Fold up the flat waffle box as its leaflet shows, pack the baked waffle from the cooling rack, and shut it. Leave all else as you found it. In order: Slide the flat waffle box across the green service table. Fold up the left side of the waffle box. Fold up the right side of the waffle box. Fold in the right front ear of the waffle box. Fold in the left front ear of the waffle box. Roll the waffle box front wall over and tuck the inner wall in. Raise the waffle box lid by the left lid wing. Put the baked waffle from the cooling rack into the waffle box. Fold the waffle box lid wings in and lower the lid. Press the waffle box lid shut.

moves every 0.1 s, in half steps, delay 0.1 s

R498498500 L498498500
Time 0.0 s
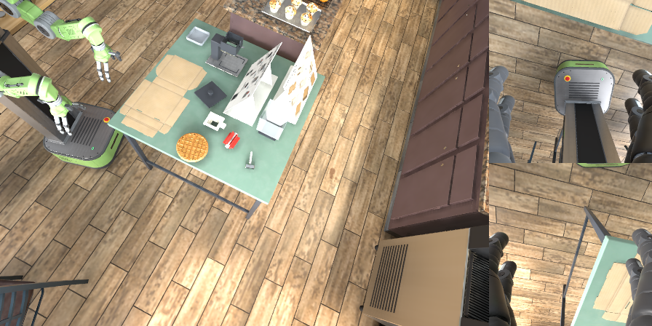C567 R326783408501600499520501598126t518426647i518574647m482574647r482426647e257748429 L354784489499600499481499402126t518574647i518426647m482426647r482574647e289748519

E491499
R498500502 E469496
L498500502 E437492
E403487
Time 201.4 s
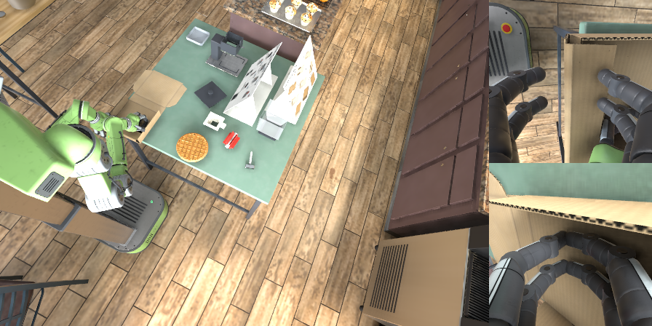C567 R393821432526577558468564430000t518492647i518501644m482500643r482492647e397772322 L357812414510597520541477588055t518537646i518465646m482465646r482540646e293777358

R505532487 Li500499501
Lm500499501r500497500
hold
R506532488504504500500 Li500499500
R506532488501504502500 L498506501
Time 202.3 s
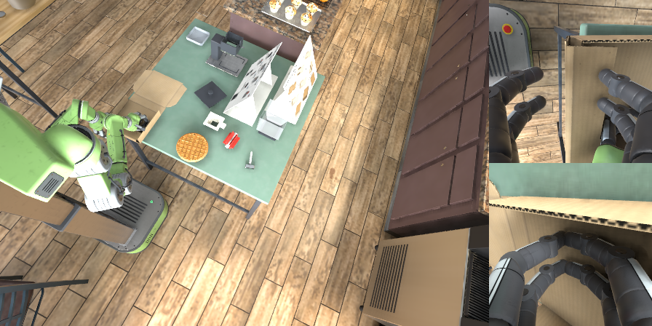C567 R393822432524581553465558426000t518491647i518499644m482499643r482491647e396771325 L356811414510598520541478588058t518537647i518463647m482464647r482540646e294777358

R506530495489502505500 L504496503
R506530495487500504500 L504494505
R506530495485500505500 L504494503t500500499
R507530497485502505500t500527484i500475482m500474482r500538475 L504494503
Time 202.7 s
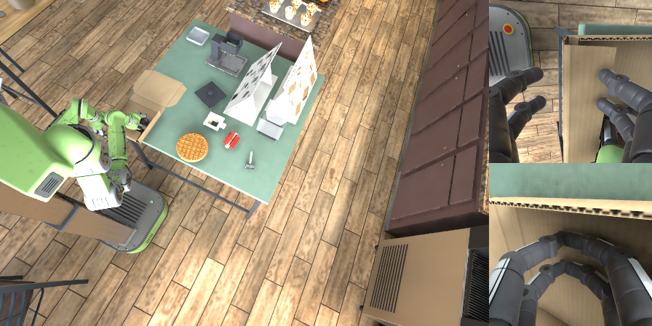C567 R394822432521586547464551422000t518491647i518499643m482499643r482491647e395771328 L357810414510598519541478589057t518536647i518463647m482464647r482539646e294777359

R507532497485502505500t500525486i500477485m500477485r500534479 L502494504
R507532497483500506500i500476484m500476484r500535478 L503494505t500501500i500499500m500499500
R507532497483500506500t500526485i500475483m500475483r500536477 L503496505
R502502504502500499500t500527484i500474482m500474482r500537476 L502504504
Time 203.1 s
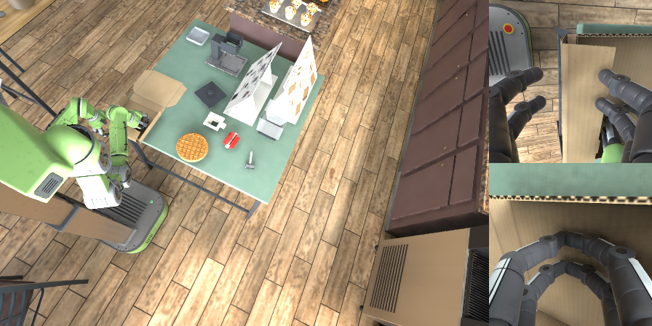C567 R394822433517590539461543418000t518492647i518500643m482500643r482491647e395769334 L357808414510598519541478589058t518537646i518463647m482463647r482537646e295776360

Ri500473481m500473481r500538476
R501504502t500528483i500471480m500472480r500539474
Ri500471479 Lr500499501
R501504497
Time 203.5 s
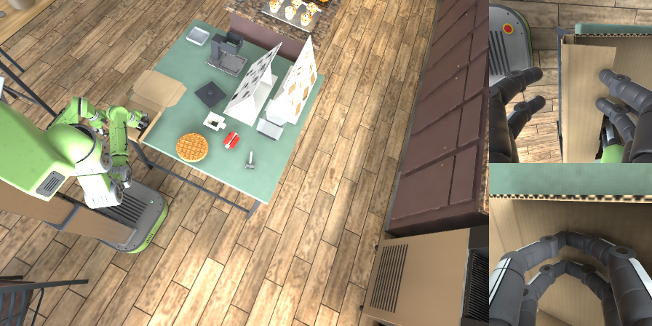C567 R394821433518589542462546420000t518492647i518501644m482500643r482491647e395770332 L357808415510598519541478589059t518537646i518462647m482463647r482538646e295776359

R501506497 L501500497
R502508499496500502500 L501500497
R502512499493500503500 L501498497
R503516501489502505500 L502496499
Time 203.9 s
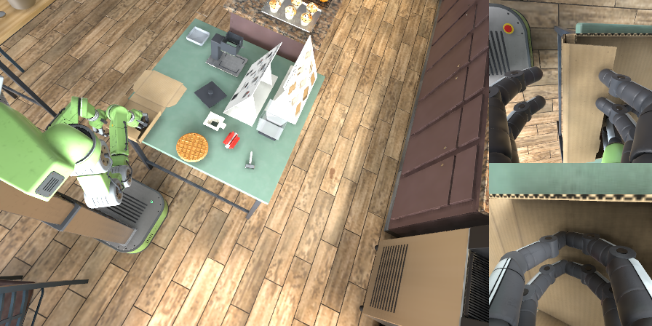C567 R394821433518590540462544419000t518492647i518501643m482500643r482491647e395770333 L357808414510598519541478589059t518537646i518462647m482463647r482538647e295776360

R503520501487500506500 L502496499
R503524501487500506500 L503496501r500499500
R503526501487500504500
R503528501485500505500 L503500505
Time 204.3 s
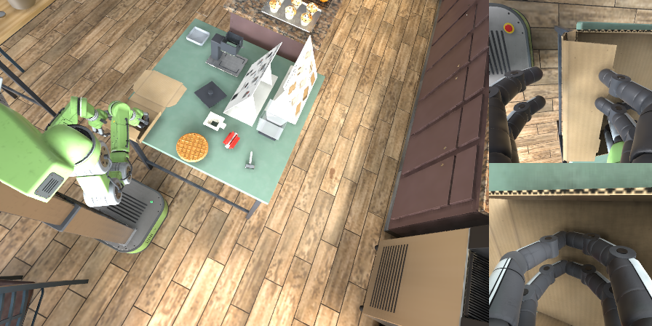C567 R394821434514593535460537416000t518492647i518501644m482500643r482492647e394769337 L357807414510598519541478589059t518537646i518462647m482463647r482537647e296776360

R503528501485500505500m500471480 L503502510
R502530499487500504500 L503502512r500500499
R504530498488500503500i500470479 L503502512
R504530498490500503500 L504502509
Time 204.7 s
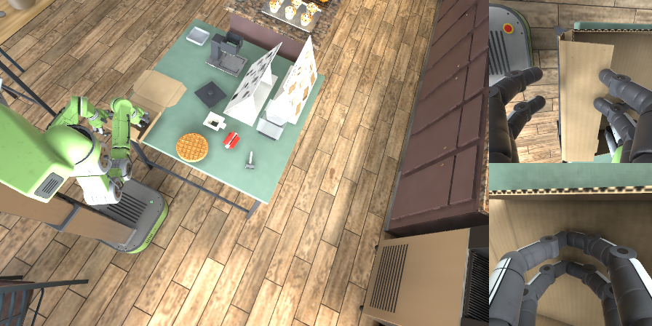C567 R394821434511595529459531414000t518493646i518502644m482500643r482492646e394767341 L358807415510598519541478589059t518537646i518462647m482463647r482536646e297776361

L504504509r500502500
L504504509
L505504511r500503501
L505504511
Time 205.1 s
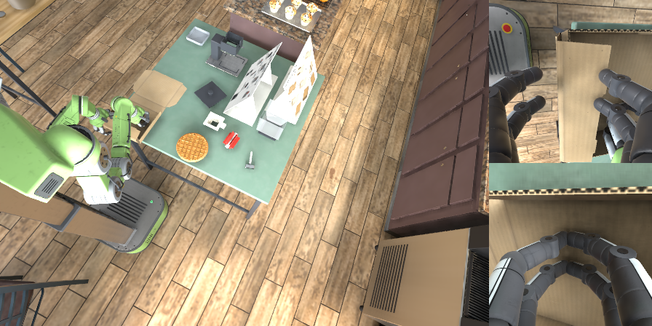C567 R394821434511595528459530414000t518493646i518502644m482500643r482492646e394767341 L358807416510598519541478589059t518537646i518462647m482463647r482536646e298776361

Lr500503501
L503504505
Lr500503500
hold
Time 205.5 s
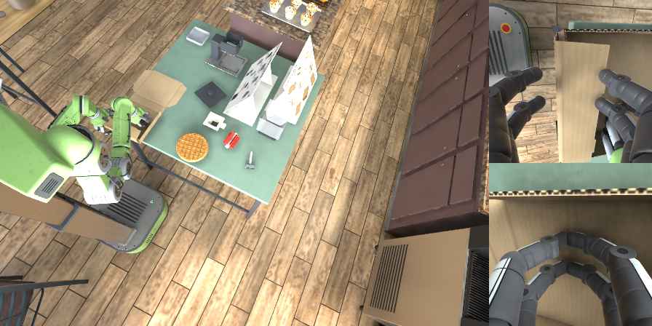C567 R394821434511595528459530414000t518493646i518502644m482500643r482492646e394767341 L359807417510598519541478589059t518537646i518462647m482463647r482537647e298776361

hold
L500506504506500499500t500499500i500501500m500501500r500499500
L500506504513500496500t500494499i500509499m500509498r500490499
L502506504514500493500t500492499i500512498m500513498r500486498
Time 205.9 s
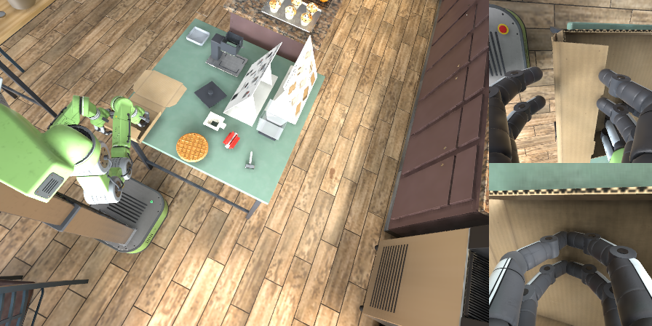C567 R394821434511595528459530414000t518493646i518502644m482500643r482492646e394767341 L359808417511596524541473587056t518536646i518464646m482465647r482538646e296777360

L502506504516498492500t500491499i500513498m500514498r500485498
L502508504516498492500t500490499i500512498m500512498r500485498
L503510505514500493500i500510498m500511498r500486498
L503512507511500495500t500490498i500511498m500512498r500485497
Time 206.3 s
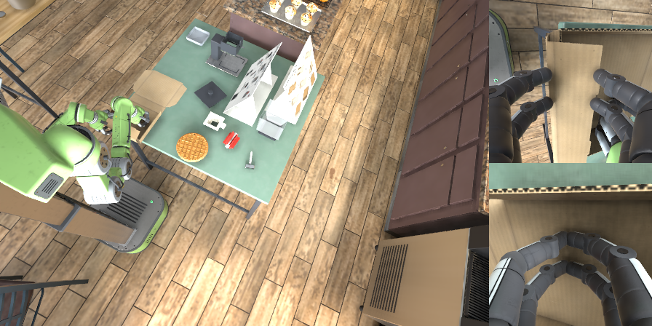C567 R394821434511595528459531414000t518493646i518502644m482500643r482492646e394767342 L359807417517592535538461584042t518531646i518473645m482473645r482531646e289777357

L503514507509500496500t500489497i500512497m500513497r500483496
Lt500487497i500513498m500514497r500482496
L503514507502500499500i500514497m500515497r500480495
L504514509t500485496i500515497m500516496r500478494
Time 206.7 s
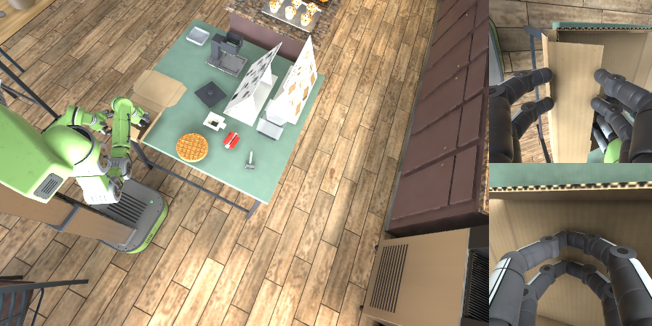C567 R394821434511595529459531414000t518493646i518502644m482500643r482492646e394767342 L359807418519590539537457582042t518532647i518474644m482474645r482532646e287777356

L505514511t500484496i500517496m500518496r500477494
L503516512t500483495i500518495m500519495r500476493
L503516512t500482495i500519495m500520494r500474492
L503516512t500481495i500520495m500521494r500473492
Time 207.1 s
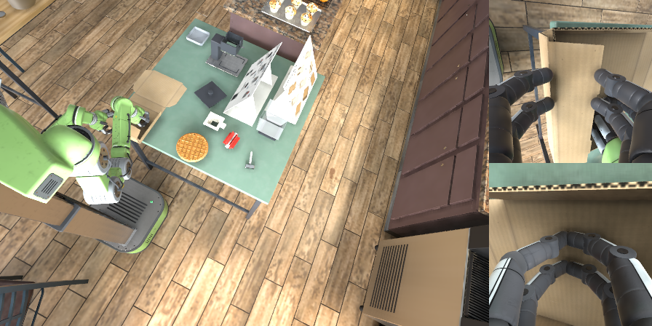C567 R394821434511595528459531414000t518493646i518502644m482500643r482492646e394767342 L359807419519590539537457582042t518532647i518474644m482474645r482532647e287777356

L505516511t500480494i500522494m500523493r500471491
L505516511499500503500t500479493i500523493m500524492r500470490
Lt500478493i500524492m500525492r500469489
Lt500477493i500525492m500526491r500468489
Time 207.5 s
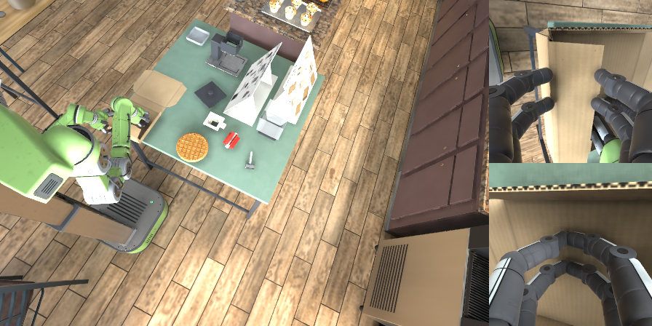C567 R394821434511595528459531414000t518493646i518502644m482500643r482492646e394767342 L360807419518591538538457582042t518532647i518474644m482474644r482533647e289777357

Lt500476492i500527491m500527490r500466488
Lt500475492i500528490m500529490r500465487
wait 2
L502512504t500478493i500523493m500524492r500470490
L500510500t500481495i500520495m500521494r500473492
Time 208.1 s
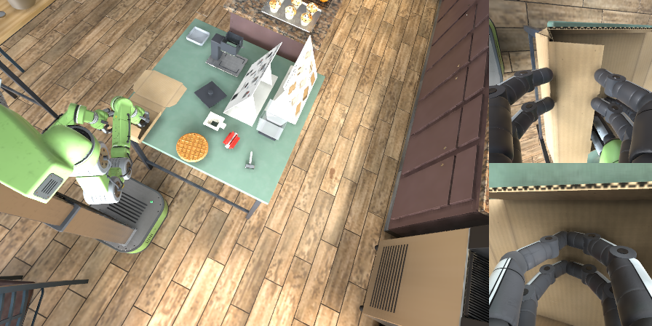C567 R394821434511595528459531414000t518493646i518502644m482500643r482492646e394767342 L360807419518591538538458582042t518532647i518474644m482474644r482532647e289777357

L499508498t500483495i500517496m500518495r500476493
L497508499t500484496i500516496m500516496r500478494
L497510499t500486497i500514497m500515497r500480495
L498512501498500501500t500488497i500512497m500513497r500482495
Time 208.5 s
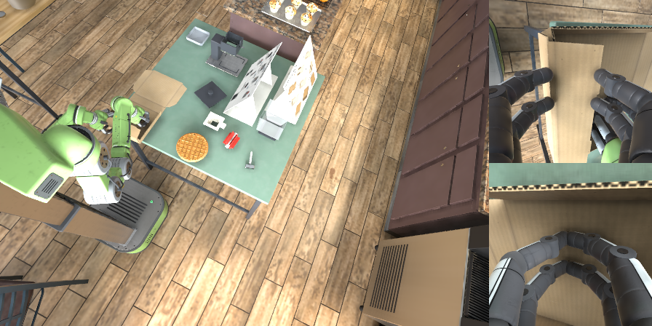C567 R394821434511595528459530414000t518493646i518502644m482500643r482492646e394767342 L359807418518590539537457582042t518532647i518474645m482474645r482532646e288777356

L499516503i500511498m500512498r500483496
L500518504t500489497i500509498m500510498r500485496
L501520506t500490498r500485497
L503522510i500508499r500485497
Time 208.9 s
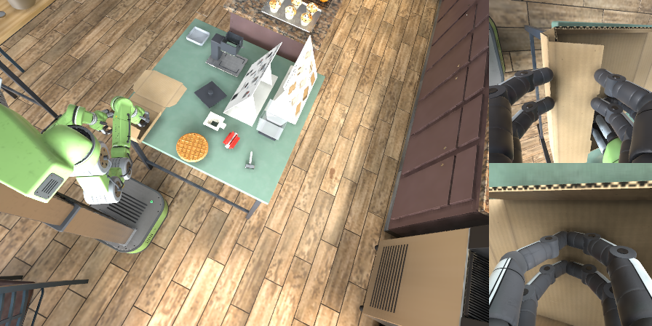C567 R394821434511595528459531414000t518493646i518502644m482500643r482492646e394767342 L359807418519590538537457582042t518533647i518474644m482474645r482533646e288777356

L503522512497500504500t500487497i500510498m500511498r500482496
L504524509495500504500t500484496i500513498m500514497r500478494
L503526510493500503500t500483495i500514497m500515496r500476493
L502528508493500503500t500481495i500515497m500516496r500474493
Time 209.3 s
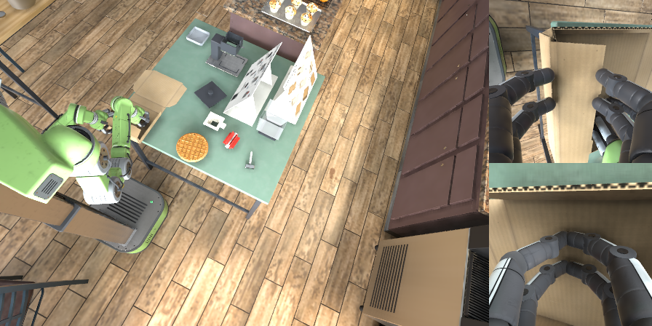C567 R394821434511595529459531414000t518493646i518502644m482500643r482492646e394767342 L360808419518591537538459583042t518534647i518476644m482476644r482534647e289777357

L502530508492500506500t500479494i500518496m500518495r500471491
L503530505492500506500t500474492i500522494m500523493r500465488
L503532505492500506500t500472491i500525492m500525491r500462486
L501534506491500504500t500471491m500526491r500461486
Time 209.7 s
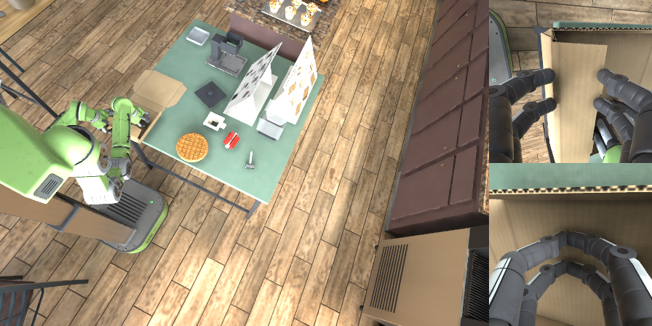C567 R394821434511595529459531414000t518493646i518502644m482500643r482492646e394767342 L360808419515594531539465585042t518535647i518477642m482477643r482535647e294778359

L501536506489500505500i500525492
L500536504490500507500t500470490i500526492m500527491r500459485
L499538503490500507500
L499538503490500507500
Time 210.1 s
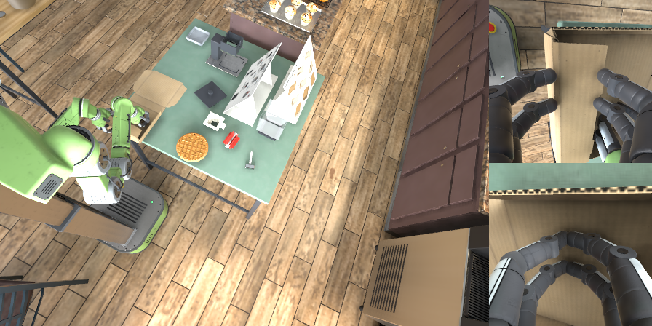C567 R394821434511595529459531414000t518493646i518502644m482500643r482492646e394767342 L360809419513596526540471587041t518535647i518478642m482478642r482535647e297778360

L498540501492500506500
L498540501494500505500
L499540503494500505500i500522495m500523494r500460485
L499540503494500505500t500471491i500520496m500520495r500461486
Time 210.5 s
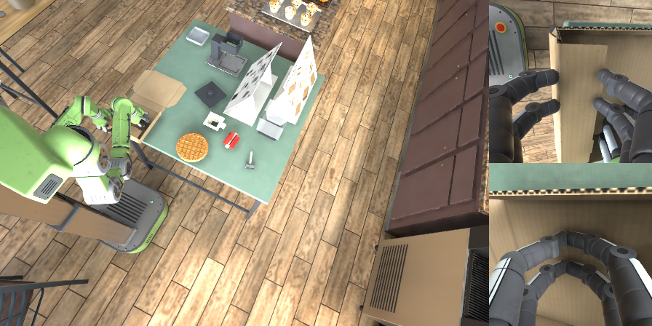C567 R394821434511595529459531414000t518493646i518502644m482500643r482492646e394767342 L359810419511597520540477589038t518535647i518481640m482481640r482535647e299778362

Lt500472492i500519497m500519496r500463487
L499540503495500504500t500473492i500518497m500518496r500464488
Lt500474492i500517497r500465488
Lt500475493i500516498m500517497r500466489
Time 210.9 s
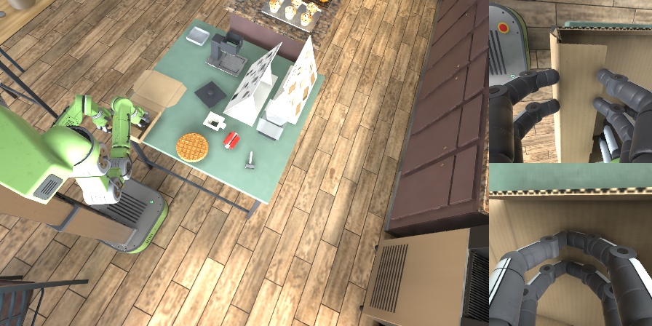C567 R394821434511595529459531414000t518493646i518502644m482500643r482492646e394767342 L360810419510598519540479589038t518535647i518481640m482481641r482535647e300778363

Li500515498m500516497r500467489
L500532504494500505500
L501524506490500507500t500477494i500513499m500514499r500469491
L500514509490500507500t500480494i500511499m500511499r500472492
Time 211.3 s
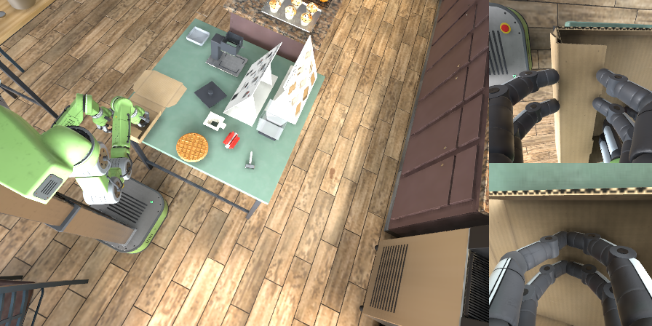C567 R394821434511595529459531414000t518493646i518502644m482500643r482492646e394767342 L360810419509598517541481589038t518534647i518480641m482480641r482534646e300777363

L500508509491500504500t500482495i500510499m500510499r500475493
L500500504493500503500t500487497i500506500m500506500r500481496
L498496501493500503500t500496499i500496502m500497502r500493499
L496498497t500506501i500487502m500487502r500506501
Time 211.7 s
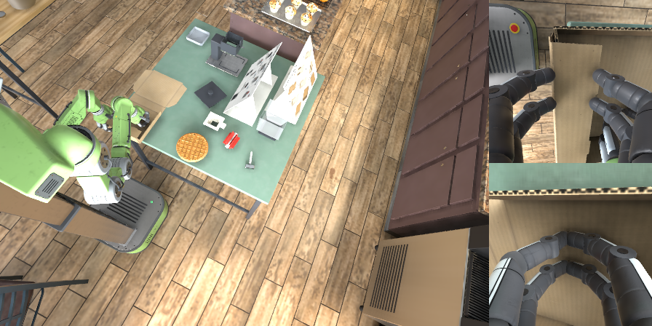C567 R394821434511595528459530414000t518493646i518502644m482500643r482492646e394767341 L360808419506599511541488590039t518529646i518475645m482475646r482529646e304776366

L495500494t500503501i500492501m500492501r500503500
L496502491t500510501i500488501m500488501r500510501
L497504493t500512500i500489500m500489500r500513500
Lt501513500i500492500m500491500r500513500
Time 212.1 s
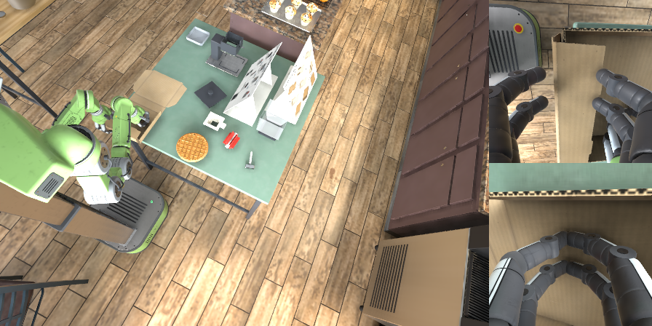C567 R394821434511595528459530414000t518493646i518502644m482500643r482492646e394767342 L358808417505599511541488590060t518538647i518463647m482463647r482538647e302775365

L501504502500500500500t501510500i500495500m500495500r500511500
L501508502502500499500t500501500r500508499
L503512501504500498500r500499500
L504512503504500498500t500496500r500495500
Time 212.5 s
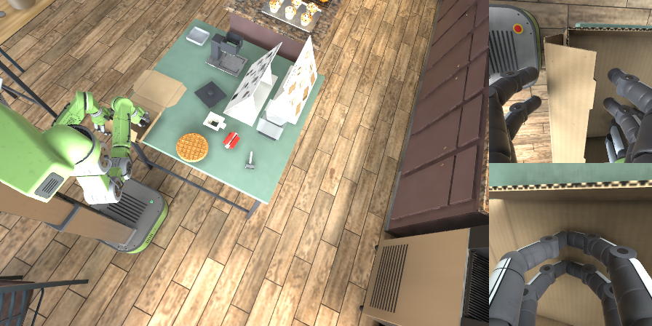C567 R394821434511595528459530414000t518493646i518502644m482500643r482492646e394767341 L358809417506599512541487590072t519546647i518458647m482458647r482548646e302776364

L502512504504500498500t500497500
L499512503504500498500
L500512500
L500512500
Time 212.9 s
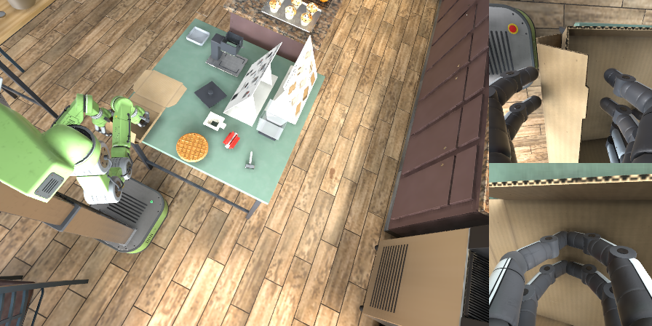C567 R394821434511595528459530414000t518493646i518502644m482500643r482492646e394767341 L358811416507599515541484590069t519543647i518458647m482458647r482543647e299777362

L501512502
L501512502
L501512502
L501510502
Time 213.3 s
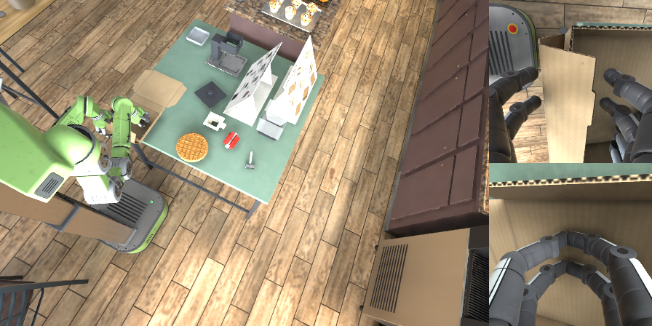C567 R394821434511595528459530414000t518493646i518502644m482500643r482492646e394767341 L358813416507599515541484590069t519543647i518458647m482458647r482543647e299778362

L500510500
hold
hold
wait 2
L500494500511500495500i500499500m500499500
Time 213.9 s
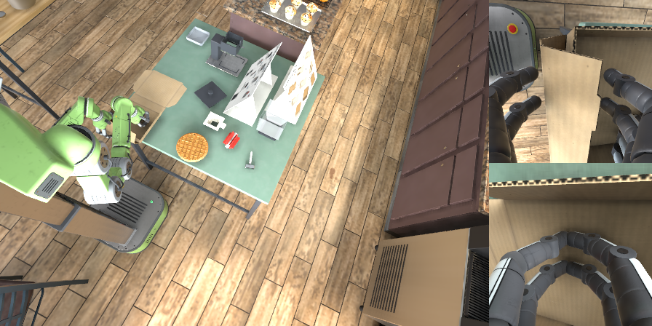C567 R394821434511595528459530414000t518493646i518502644m482500643r482492646e394767341 L358814416507599515541484590069t519543647i518458647m482458647r482543647e298778361

L498484496523500491500t500501500i500498500m500498500r500501500
L495478494528500489500
L494474492529500486500
L494472492529500486500t500501500
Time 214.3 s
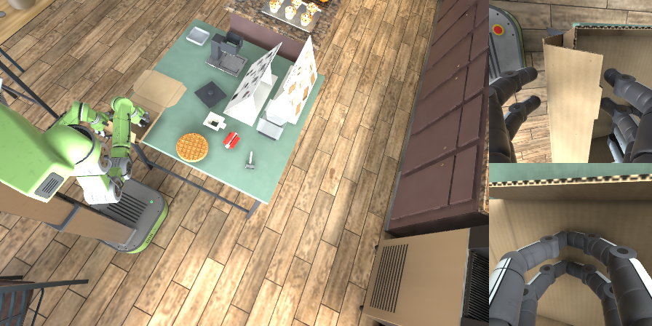C567 R394821434511595528459530414000t518493646i518502644m482500643r482492646e394767341 L358811415513595528540470587070t519543647i518457647m482457647r482543647e291777358

L496472491529500486500t500499500i500501500m500501500r500499500
L495478489527500487500
L494482487527500487500t500497500i500503500m500503500r500497500
L495488485525500488500t500495500i500505500m500505500r500495500e423468530
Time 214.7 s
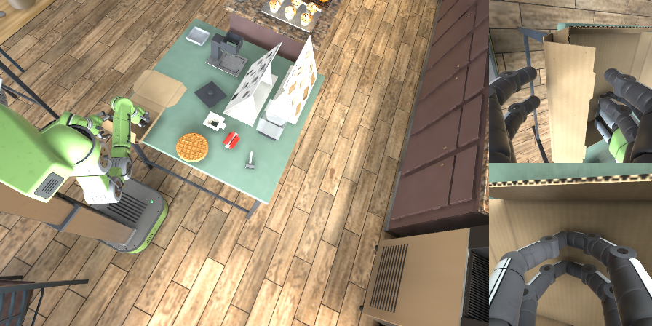C567 R394821434511595528459530414000t518493646i518502644m482500643r482492646e394767342 L356804412523584549535446577070t519543647i518457647m482457647r482543647e272773356

L496494487523500489500t500493500i500507500m500507500r500493500
L497502488518500491500t500489500i500511500m500511500r500489500
L497508490514500493500t500494499i500509499m500509499r500491499
L497512493t500499500i500501500m500501500r500499500
